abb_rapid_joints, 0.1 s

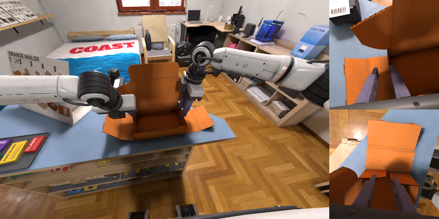R joints 91 35 -89 91 -87 84 -36, 509 -131 79, 4 13 -99, -100 -3 -5, 43. L joints 101 37 -103 118 -113 75 -95, 499 119 85, 47 -3 -88, -2 -100 2, 30. Torso joints 256. Base. Head -6 46. Camera 148 -8 466, 69 -7 -72, -10 -99 0
T_ROB_R: MoveAbsJ [91.3,34.8,-89.5,90.6,-86.6,83.9,-35.9], vmax, fine, tool0;
T_ROB_R: g_MoveTo 42.6;
T_ROB_L: MoveAbsJ [100.5,37.2,-103.1,117.6,-113.4,74.6,-95.4], vmax, fine, tool0;
T_ROB_L: g_MoveTo 30.3;
Set_torso [255.8];
Set_base [0.0,0.0,0.0];
Set_head [-6.0,46.1];

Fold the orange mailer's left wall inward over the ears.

T_ROB_R: MoveAbsJ [90.3,34.3,-90.2,89.6,-86.8,83.6,-36.5], vmax, fine, tool0;
T_ROB_R: g_MoveTo 44.4;
T_ROB_L: MoveAbsJ [101.7,43.3,-98.9,109.3,-94.0,74.6,-112.5], vmax, fine, tool0;
Set_torso [255.0];
Set_base [0.1,0.0,0.0];
